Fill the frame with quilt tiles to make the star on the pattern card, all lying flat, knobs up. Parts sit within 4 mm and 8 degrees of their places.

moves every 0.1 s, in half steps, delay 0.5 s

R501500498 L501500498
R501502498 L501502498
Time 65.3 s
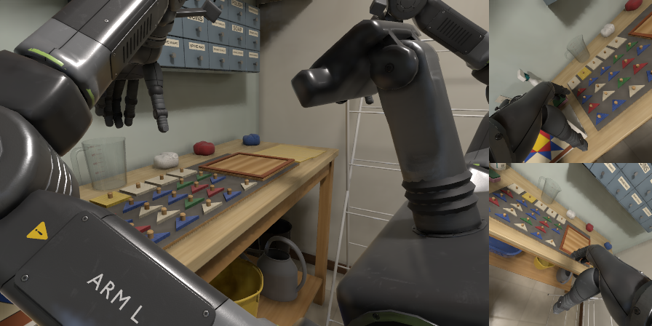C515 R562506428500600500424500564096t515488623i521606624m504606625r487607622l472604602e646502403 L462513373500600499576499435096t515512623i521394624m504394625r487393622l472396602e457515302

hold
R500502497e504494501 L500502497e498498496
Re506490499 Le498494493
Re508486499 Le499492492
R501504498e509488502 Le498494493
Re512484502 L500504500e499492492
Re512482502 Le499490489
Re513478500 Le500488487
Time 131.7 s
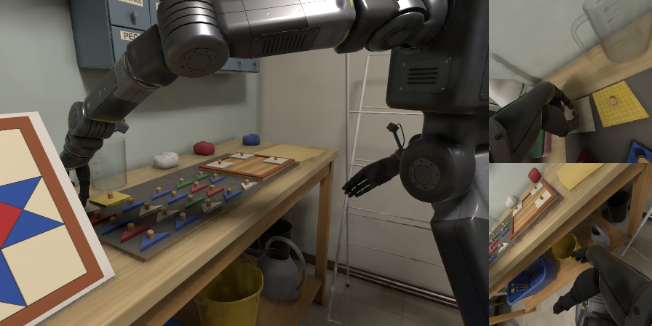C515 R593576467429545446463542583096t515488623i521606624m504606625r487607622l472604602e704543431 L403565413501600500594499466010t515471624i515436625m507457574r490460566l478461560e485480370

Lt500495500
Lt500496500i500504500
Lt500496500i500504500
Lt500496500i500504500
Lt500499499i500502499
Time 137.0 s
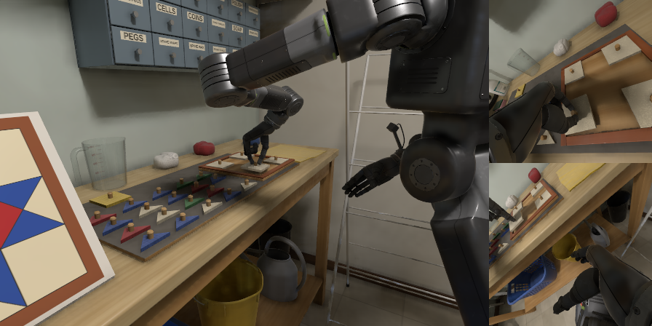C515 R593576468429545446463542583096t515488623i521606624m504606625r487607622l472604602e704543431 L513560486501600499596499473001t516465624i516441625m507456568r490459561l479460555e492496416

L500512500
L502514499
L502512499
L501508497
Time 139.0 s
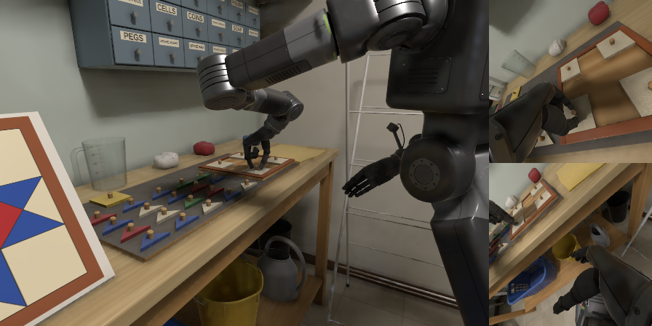C515 R593576468429545446463542583096t515488623i521606624m504606625r487607622l472604602e704543431 L514563484501600499594499467009t516470624i515436626m507456569r490459561l478460556e492497413

Lm500500502l501501501
L502500499m500500502
L500496500
hold
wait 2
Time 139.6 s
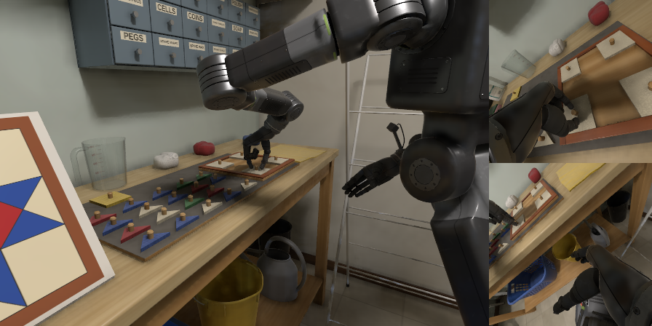C515 R593576468429545446463542583096t515488623i521606624m504606625r487607622l472604602e704543431 L514563484501600499594499467010t515471624i515435626m506457572r490460566l478460559e492497413

L500492500
L500482500
L497470497500498500500
L489464487500492500500e491478493
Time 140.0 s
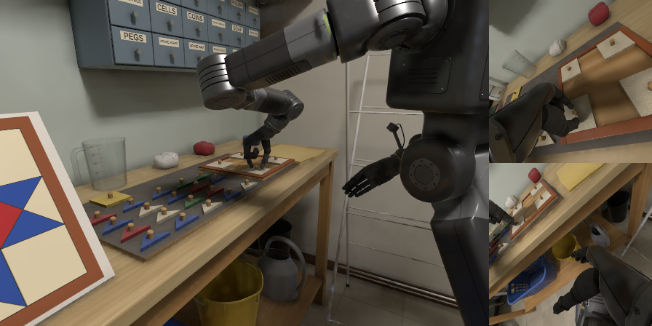C515 R593576468429545446463542583096t515488623i521606624m504606625r487607622l472604602e704543431 L514562484501600499594499467010t515471624i515435626m506457574r490460566l479461559e492497413

L468472465500478500500e485478476
L443486442500462500500e482484456
L419496419500446500500e481490437
L405496403498438501500e479480425
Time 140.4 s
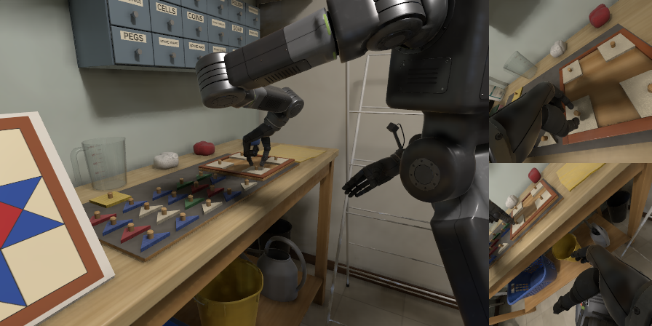C515 R593576468429545446463542583096t515488623i521606624m504606625r487607622l472604602e704543431 L514559484500600499594499467010t515471624i515435626m506457574r490460566l479461559e491496413

L399498394498432501500
L402502395500432500500
L401504398500432500500
L398502397498432501500
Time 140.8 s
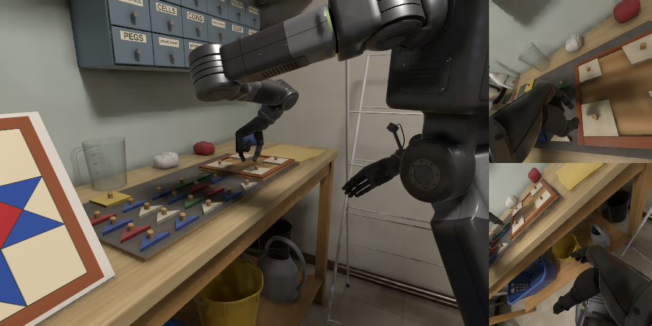C515 R593576468429544446463542583096t515488623i521606624m504606625r487607622l472604602e704543431 L503554473501600500600499491010t515471624i515435626m506457574r490460566l479461559e488492404

L400500396498432501500
L401498398498432501500
L399500399500432500500
L401502404500434500500
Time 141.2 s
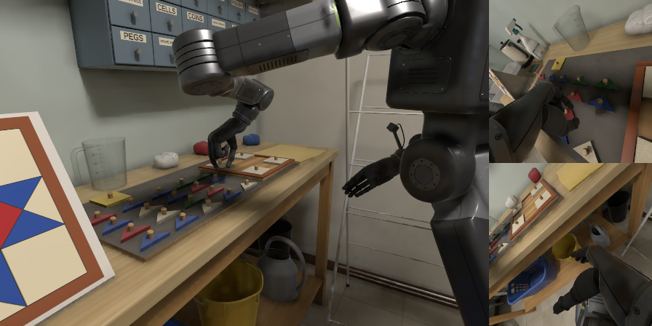C515 R593576467429545446463542583096t515488623i521606624m504606625r487607622l472604602e704543431 L482554452501600500592499538010t515471624i515435626m506457574r490460566l479461559e485487388

L412504411500440500500
L427506424498448501500e499486492
L451516448498464501500e500496500
L474524475500482500500e500502504
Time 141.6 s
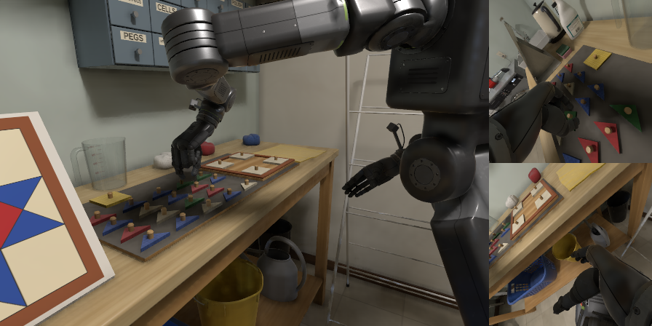C515 R593576467429545446463542583096t515488623i521606624m504606625r487607622l472604602e704543431 L461554431501600500564499577010t515471624i515435626m506457574r490460566l479461559e485483376

L492526490500494500500e500506504
L499518498e500506504
hold
hold
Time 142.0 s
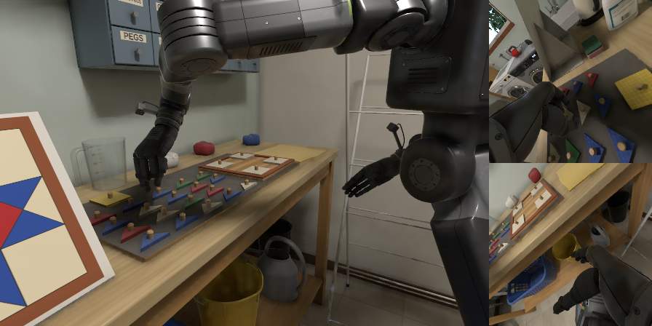C515 R593576467429545446463542583096t515488623i521606624m504606625r487607622l472604602e704542431 L446556415501600500532499595010t515471624i515435626m506457574r490460566l479461559e485480373

hold
hold
hold
hold
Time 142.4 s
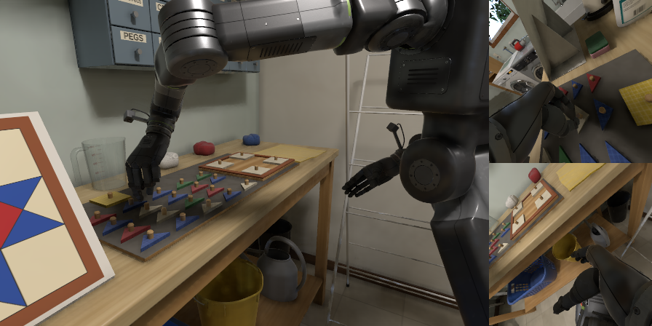C515 R593576467429545446463542583096t515488623i521606624m504606625r487607622l472604602e704543431 L445559413501600501529499596010t515471624i515435626m506457574r490460566l479461559e485481373

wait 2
L503512503
L505522502
L503526501
L500524500
L500518500
L503512501
hold
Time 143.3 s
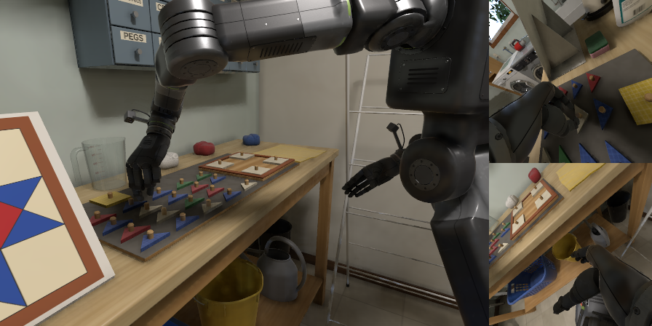C515 R593576467429545446463542583096t515488623i521606624m504606625r487607622l472604602e704543431 L445561414501600501529499596010t515471624i515435626m506457574r490460566l479461559e485482374

hold
Lt499498501i500504500
Lt500496501i501506500
Lt500495500i501507500
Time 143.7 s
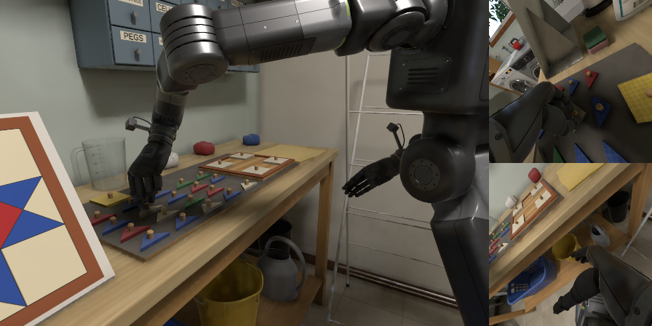C515 R593576467429545446463542583096t515488623i521606624m504606625r487607622l472604602e704543431 L445565414501600501529499596010t515471624i515435626m506457574r490460566l479461559e485483375

Lt500494500i501507500
Lt500494500i501506500
Lt500496499i501504499
Lt501495498i501505498m500500498r500500498l500500498
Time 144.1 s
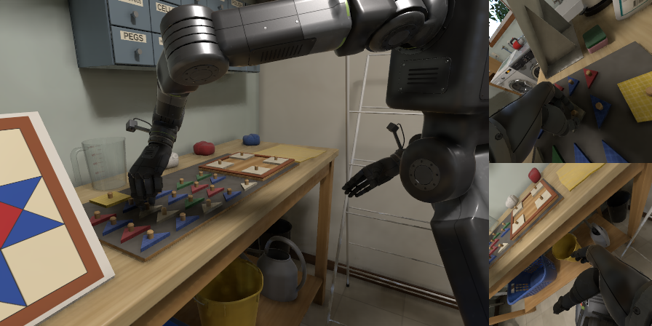C515 R593576467429545446463542583096t515488623i521606624m504606625r487607622l472604602e704543431 L445565414501600501529499596007t515469625i515438626m506457574r490460566l479461559e485483375

L500502500t500496498m500500497r500500497
Li500505498m500500497r500500497l500500497
Lm500500497r500500497
hold
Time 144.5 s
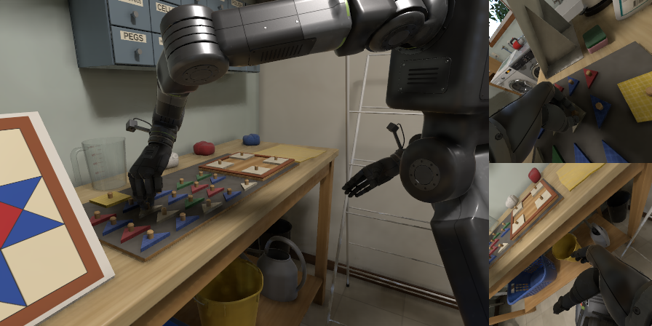C515 R593576467429545446463542583096t515488623i521606624m504606625r487607622l472604602e704543431 L445565414501600501529499596002t515466625i516442627m506457574r490460566l479461559e485483375

hold
L501486502t501495499i501504499m500500499r500499499l500499499
L501468502
L505448507500504500500
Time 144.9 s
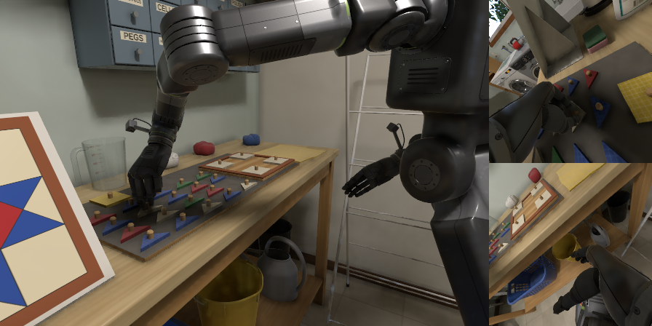C515 R593576467429545446463542583096t515488623i521606624m504606625r487607622l472604602e704543431 L445565413501600501529499596002t515467625i516443626m506457571r490460563l479461556e485483375

L510440516500512500500
L520456542500530500500
L530480570498552501500
L539496601498572501500
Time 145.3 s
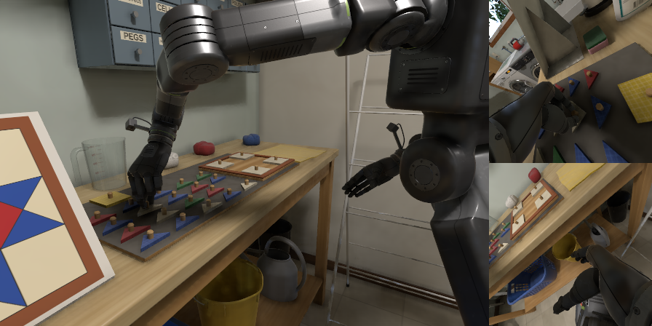C515 R593576467429545446463542583096t515488623i521606624m504606625r487607622l472604602e704543431 L445562414501600501529499596002t515466625i516443626m506456569r490459561l478460555e485482374

L544500618500586500500
L549500627500592500500
L551500626503592501500
L553500627503592501500e499508537
